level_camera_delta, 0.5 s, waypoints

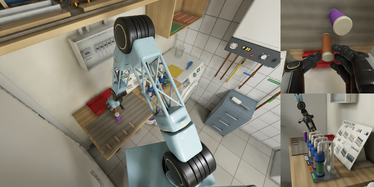R -232 899 580, -30 92 23, -74 -8 -67, 34, tips 0 -27 175, 30 20 176, 0 30 178, -30 20 177. Camera 1045, 0 78 62, 100 0 0

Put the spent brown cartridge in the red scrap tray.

R500487500500500500485t500506498i500500500m500489497r500500500
